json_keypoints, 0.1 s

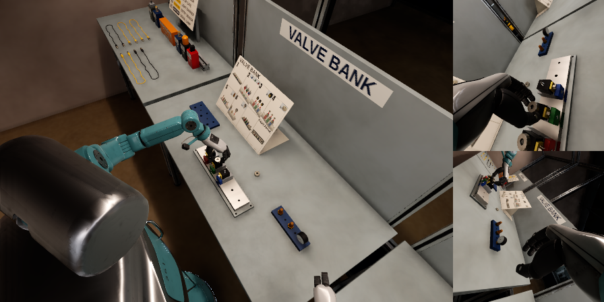R 481 -260 172, 50 19 -85, 45 78 44, 30, tips 15 24 125, 24 69 125, 6 69 125. L 459 334 108, -1 1 -100, -77 63 1, 24, tips 15 -27 124, 24 -66 126, 6 -65 126. Base. Camera 182 -229 977, 30 53 -79, 87 -49 0
{"right": {"points": [420.6, -282.1, 273.8, 469.5, -279.2, 161.5, 491.9, -240.4, 183.3], "thumb": [15.1, 24.2, 124.8], "index": [23.8, 69.1, 125.4], "middle": [6.4, 69.1, 125.3]}, "left": {"points": [460.0, 332.8, 227.5, 442.0, 347.4, 107.7, 476.0, 319.7, 107.3], "thumb": [15.5, -26.7, 124.3], "index": [23.9, -65.5, 125.7], "middle": [6.4, -65.4, 125.7]}, "base": [0.0, 0.0, 0.000]}

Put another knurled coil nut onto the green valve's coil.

{"right": {"points": [420.6, -282.0, 273.7, 469.5, -279.4, 161.3, 492.0, -240.3, 183.2], "thumb": [14.7, 24.0, 124.4], "index": [23.5, 69.4, 125.6]}, "left": {"points": [459.7, 332.3, 227.6, 441.2, 335.9, 107.7, 476.7, 328.6, 107.5], "thumb": [15.0, -31.6, 124.3], "index": [23.8, -61.7, 125.5], "middle": [6.4, -62.7, 124.8]}}
